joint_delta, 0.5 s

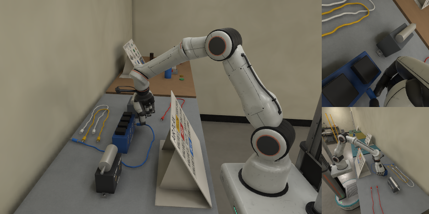R joints 40 31 90 -40 60 39, 504 -427 900, -17 28 -94, 10 -95 -30, 0, tips 26 51 154, 26 79 156, 9 64 89, -14 61 79, -31 59 72. Torso joints 501. Base. Camera 479 699 1509, -5 -91 -41, -100 4 3

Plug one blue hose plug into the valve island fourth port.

R502506494501499498500t503522488i504482490m500500501r500500500l500500501
